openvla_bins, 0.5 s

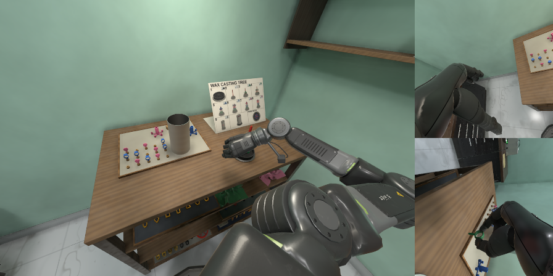R 82 65 591, -44 24 87, -80 33 -50, 6, tips 15 32 124, 16 61 126, 7 45 63, -10 43 56, -22 42 51. L -283 -55 72, -6 77 63, 75 45 -48, 96, tips 15 12 123, 21 -106 124, 4 -106 125, -13 -107 122, -28 -104 102. Head -49 37. Camera 531, 6 -77 -64

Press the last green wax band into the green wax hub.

209 107 161 127 124 125 0 128 128 128 128 128 128 128 128 128 128 128 128 128 128 128 128 128 128 128 128 128 255 128 128 128 128 128 128 128 128 128 128 128 128 128 128 128 128 128
